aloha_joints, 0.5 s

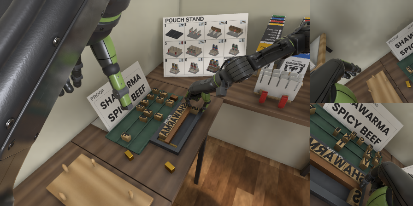R joints 46 74 -68 134 29 -65 70, 410 -267 39, 8 0 -100, 100 0 8, 24, tips 15 19 124, 15 73 125, 6 44 69, -10 42 60, -22 40 54. L joints 98 32 -56 110 72 -114 67, 448 115 352, 0 0 -100, -100 0 0, 96, tips 15 12 123, 21 -106 124, 4 -106 125, -13 -107 122, -28 -104 102. Torso joints 355. Base. Camera 240 256 514, 44 -63 -64, -85 -52 -7
[1.713, 0.556, -0.971, 1.928, 1.254, -1.994, 1.174, 1.00, 0.015, 0.012, 0.123, 0.021, -0.106, 0.124, 0.004, -0.106, 0.125, -0.013, -0.107, 0.122, -0.028, -0.104, 0.102, 0.812, 1.291, -1.180, 2.333, 0.510, -1.132, 1.219, 0.25, 0.015, 0.019, 0.124, 0.015, 0.073, 0.125, 0.006, 0.044, 0.069, -0.010, 0.042, 0.060, -0.022, 0.040, 0.054, 0.355, 0.000, 0.000, 0.000]

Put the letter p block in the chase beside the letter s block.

[1.713, 0.556, -0.971, 1.927, 1.253, -1.994, 1.173, 1.00, 0.015, 0.012, 0.123, 0.021, -0.106, 0.124, 0.004, -0.106, 0.125, -0.013, -0.107, 0.122, -0.028, -0.104, 0.102, 0.865, 1.275, -1.146, 2.296, 0.600, -1.151, 1.160, 0.26, 0.015, 0.019, 0.124, 0.015, 0.074, 0.125, 0.006, 0.044, 0.074, -0.010, 0.040, 0.065, -0.021, 0.039, 0.059, 0.355, 0.000, 0.000, 0.000]
